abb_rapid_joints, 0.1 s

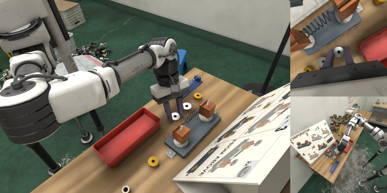R joints 32 104 -94 123 83 -88 122, 654 168 18, 28 -14 -95, -50 -87 -1, 30. Torso joints 531. Camera 870 -199 527, -48 53 -70, 80 60 -10
MoveAbsJ [31.7,103.6,-94.5,123.0,83.0,-87.6,121.6], vmax, fine, tool0;
g_MoveTo 29.6;
Set_torso [530.9];

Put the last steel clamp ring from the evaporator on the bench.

g_MoveTo 47.6;
